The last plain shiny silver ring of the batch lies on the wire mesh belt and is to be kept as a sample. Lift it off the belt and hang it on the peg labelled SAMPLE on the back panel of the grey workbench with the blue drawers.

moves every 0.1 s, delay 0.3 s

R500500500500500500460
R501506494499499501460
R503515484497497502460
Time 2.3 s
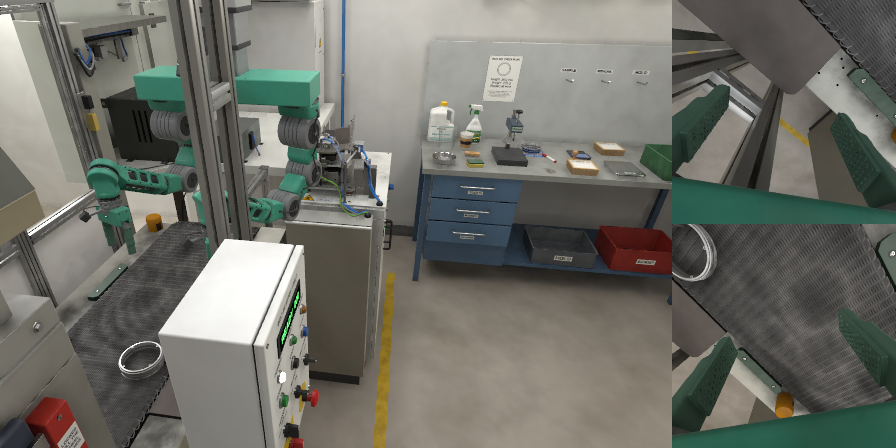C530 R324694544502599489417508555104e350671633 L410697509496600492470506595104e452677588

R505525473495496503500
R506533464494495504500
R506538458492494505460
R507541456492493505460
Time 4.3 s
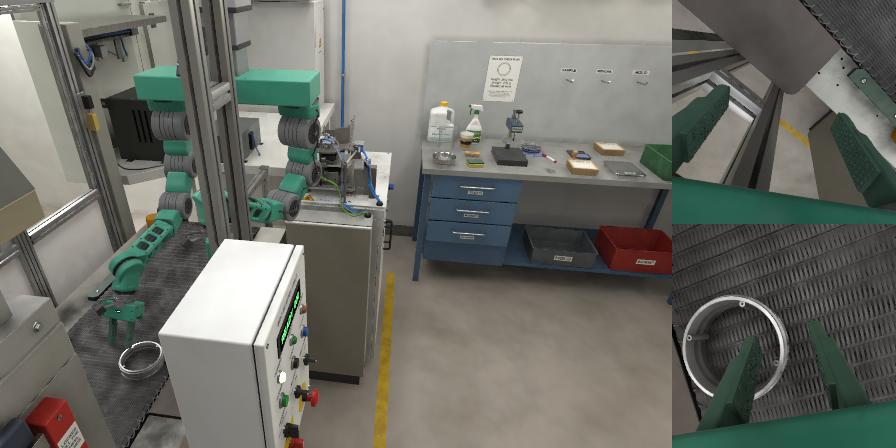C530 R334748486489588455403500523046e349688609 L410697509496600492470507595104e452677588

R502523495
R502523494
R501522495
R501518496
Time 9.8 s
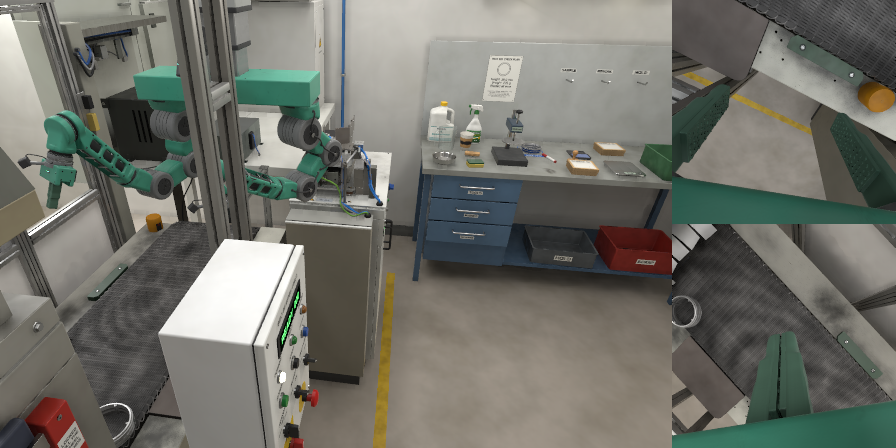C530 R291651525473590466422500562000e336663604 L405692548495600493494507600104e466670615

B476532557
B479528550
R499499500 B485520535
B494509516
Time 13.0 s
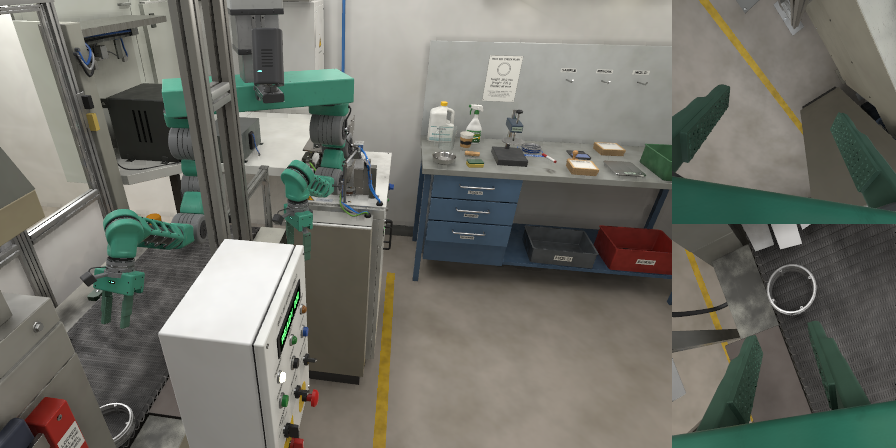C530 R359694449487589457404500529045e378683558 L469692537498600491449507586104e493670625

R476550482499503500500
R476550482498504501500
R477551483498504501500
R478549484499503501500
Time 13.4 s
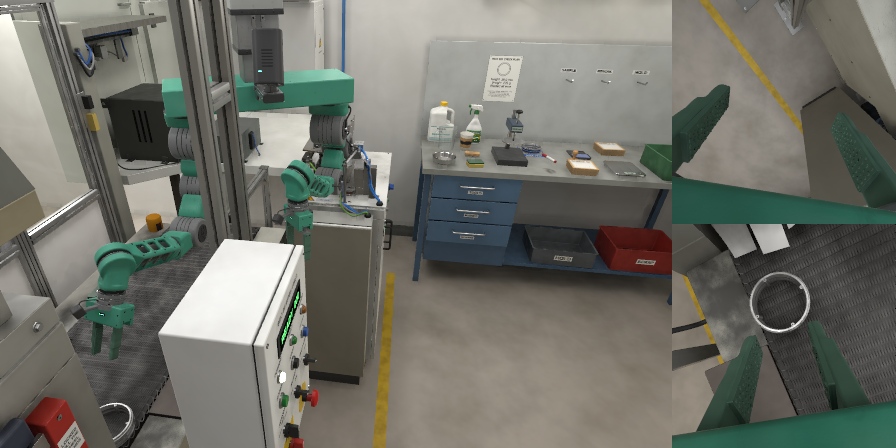C530 R350714442484589457406500533045e376687559 L469692537498600491449507586104e493670625

R479544485499503501500
R481539486
R485532489499502500500
R488525491499502500500
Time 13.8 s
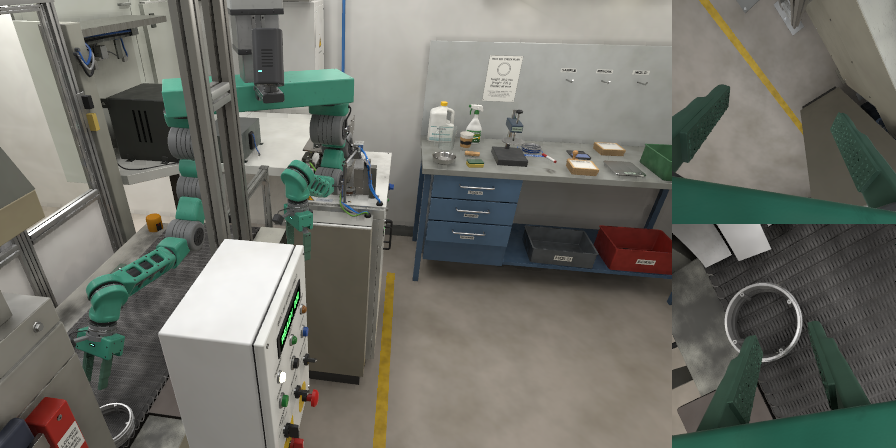C530 R341733436482588456407500538045e374688556 L469692537498600491449507586104e493670625

R493514495
R497507498
hold
hold
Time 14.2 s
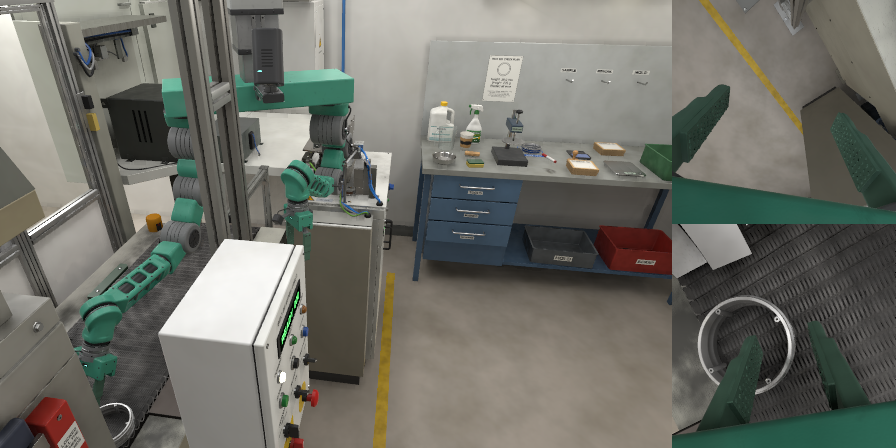C530 R336745432481588456409500541045e372687552 L469692537498600491449507586104e493670625

hold
R500509499
R499518498
R499527497
R498527496
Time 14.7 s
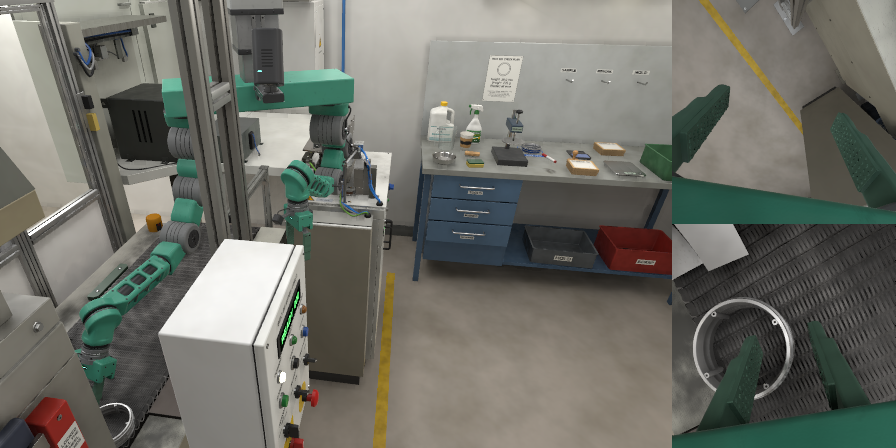C530 R335745432481588456409500541045e371687551 L469692537498600491449507586104e493670625

R498526496
R498520497499500501500
R499512499
hold
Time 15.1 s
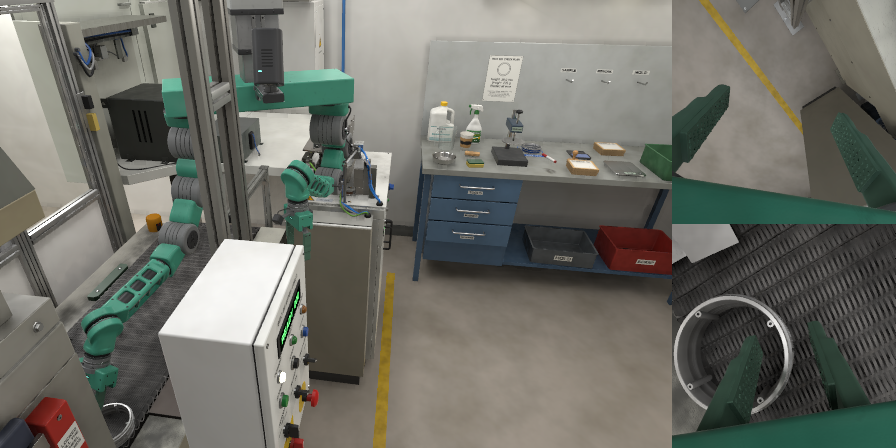C530 R335754430481588456409500541045e371686549 L469692537498600491449507586104e493670625

hold
hold
R500500499500500500460
R500500500500500500460
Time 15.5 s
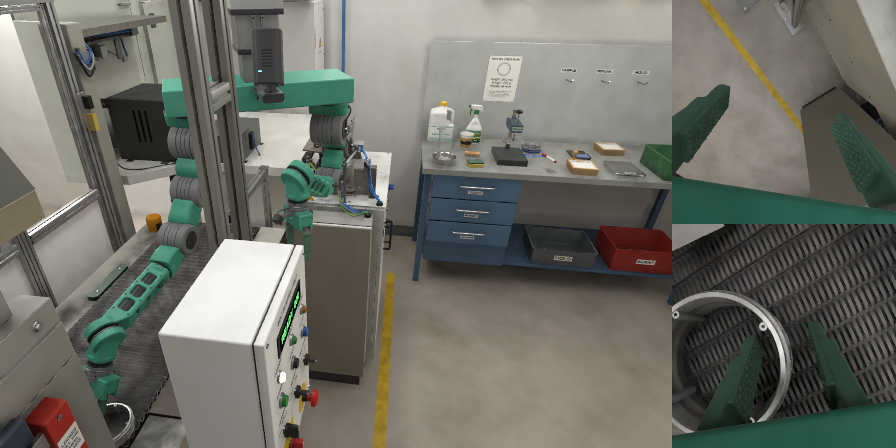C530 R334760430480587455409500541045e370686548 L469692537498600491449507586104e493670625

R500500500500500500460
hold
R500500500500500500460
hold
hold
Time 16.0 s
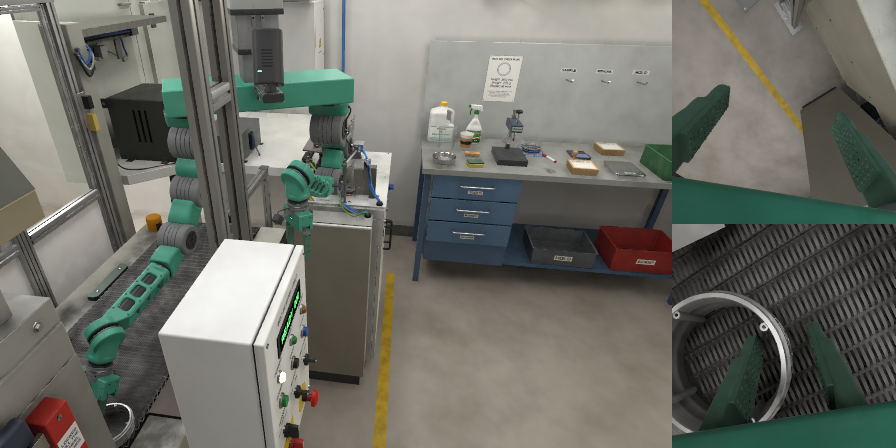C530 R334760430480587455409500541040e370686548 L469692537498600491449507586104e493670625

hold
hold
hold
hold
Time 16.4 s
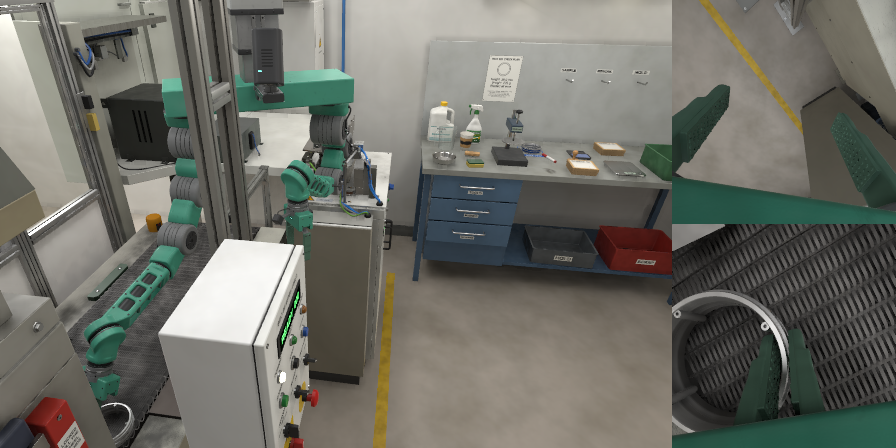C530 R334760430480587455409500541011e370686548 L469692537498600491449507586104e493670625

hold
R500497500
R500487500
R500473500
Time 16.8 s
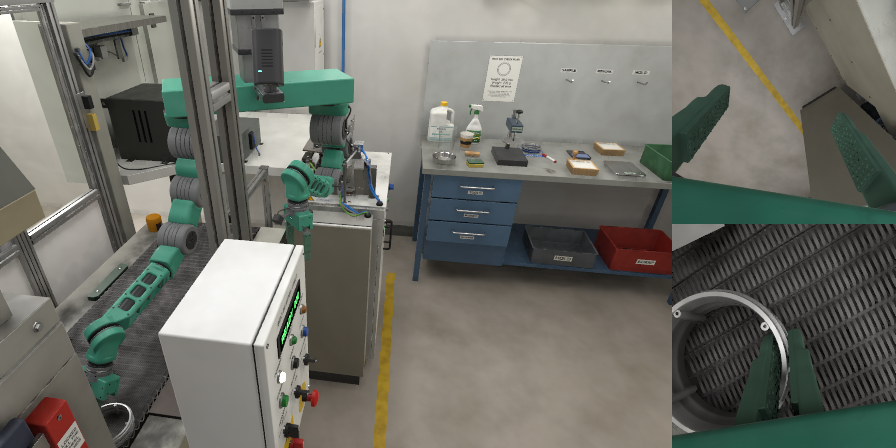C530 R334760430480587455409500541010e370686548 L469692537498600491449507586104e493670625

R499456501500501500500
R498447506501502499500
R497443512501503499500
R496442518501505499500
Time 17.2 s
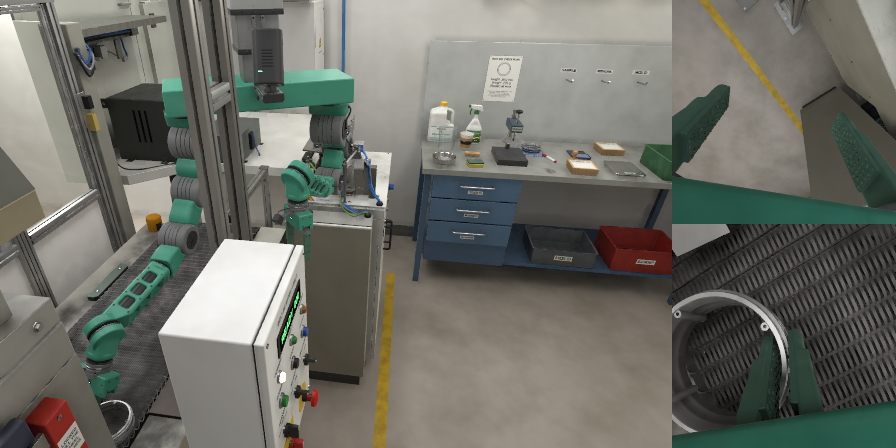C530 R334755430480587455409499541010e371686549 L469692537498600491449506586104e493670625

R495442521501506499500
R495443523501506499500
R495443523501506499500
R495443524501506499500
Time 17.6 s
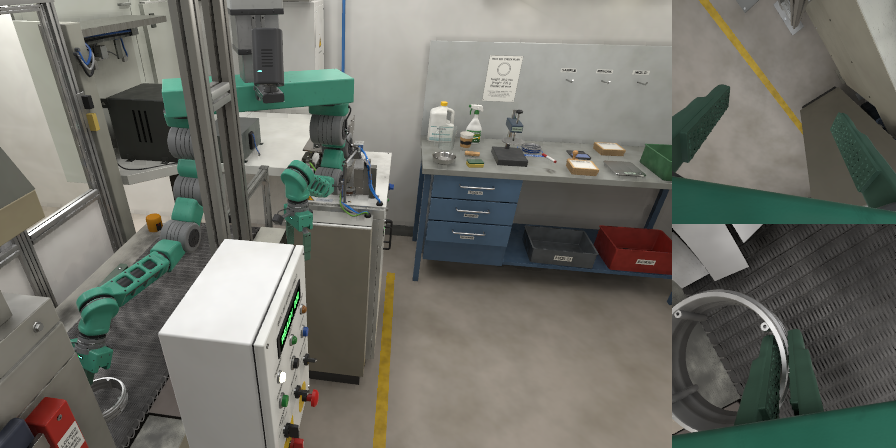C530 R334735434478588457410499544010e372686553 L469692537498600491449506586104e493670625

R495443524501506499500
R495443524501506499500
R495443523501506499500
R495443523501506499500
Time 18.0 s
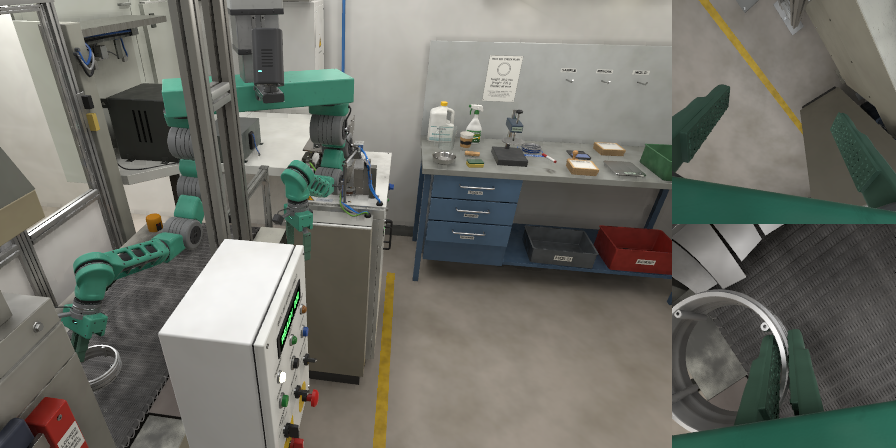C530 R332713443476588459414500550010e372685556 L469692537498600491449506586104e493670625

R494443524501506499500
R494443524502506499500
R495443524501506498500
R495444523501506498500
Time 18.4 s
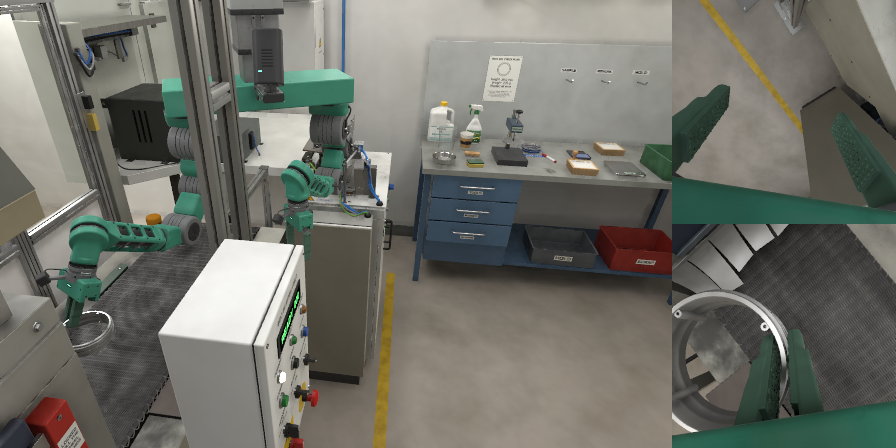C530 R330692452474589462418500557010e371682556 L469692537498600491449506586104e493670625

R496449522501505499500
R496455519501504499500
R497463515501504499500
R497470512e499477501
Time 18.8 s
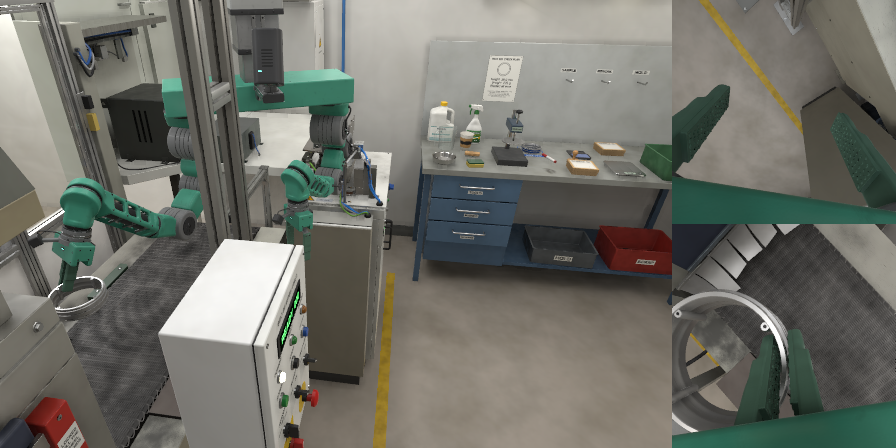C530 R328671462472589465422500563010e369674553 L469692537498600491449506586104e493670625

R498482507500502500500e500485503
Re501493502
hold
hold
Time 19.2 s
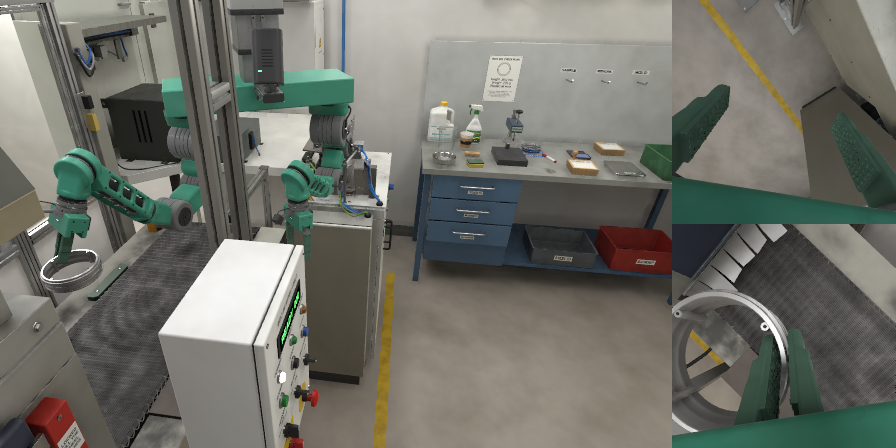C530 R327656468471590468425500566010e368665552 L469692537498600491449506586104e493670625

hold
hold
hold
B499502499
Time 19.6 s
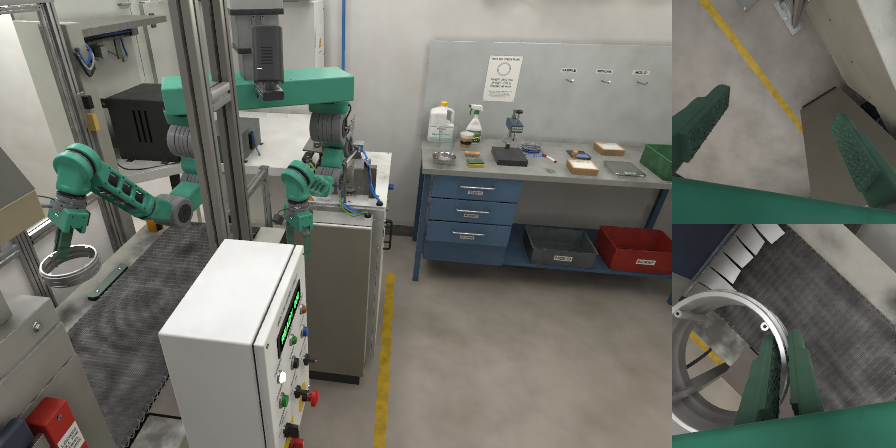C530 R327654469470590468426499567010e368663553 L469692537498600491449507586104e493669625

B499506496
B499512494
B499517491
B498522489
B498526487
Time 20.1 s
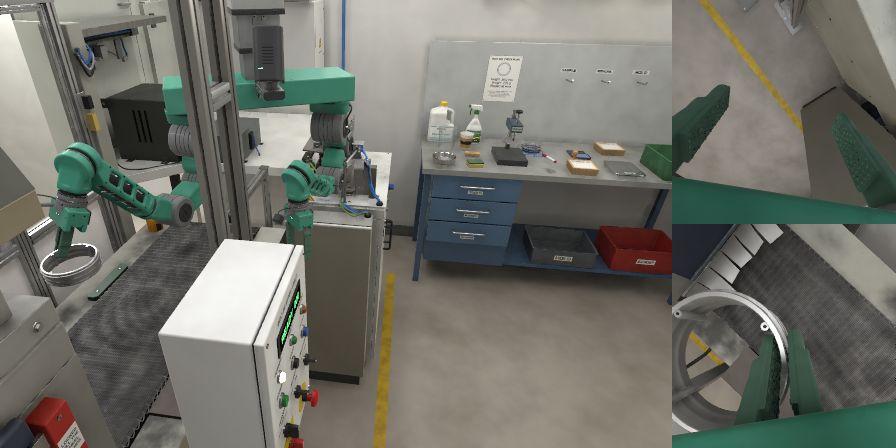C530 R327654470470590468426499567010e369663554 L470692538498600491449506586104e494669626

B498530484
B497534482
B497539480
B497543478
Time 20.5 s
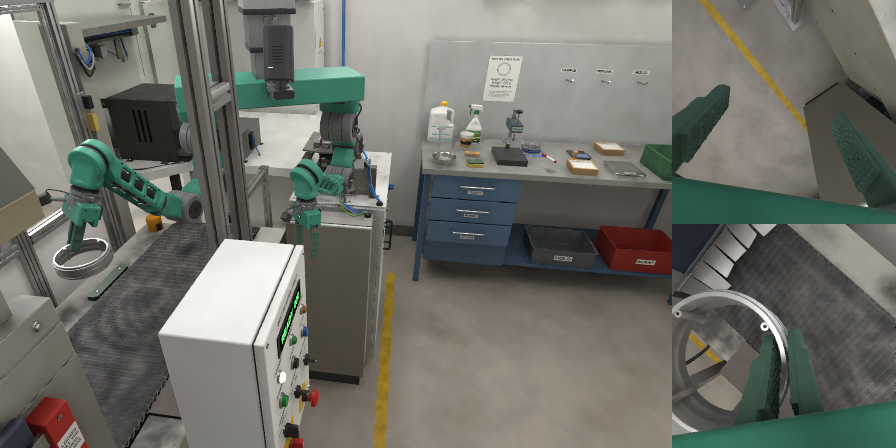C530 R331654478469590469428499570010e375663559 L477692541498600491452506588104e502669627

B497547475
B496551473
B496554471
B496557470
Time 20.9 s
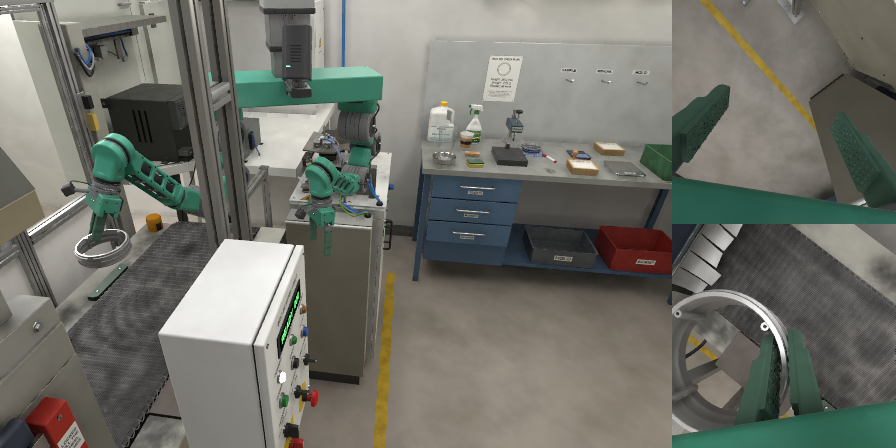C530 R339654491467590471433499574010e387663569 L488692544497600492458507590104e518669629

B496562468
B496564467
B496567465
B496569464
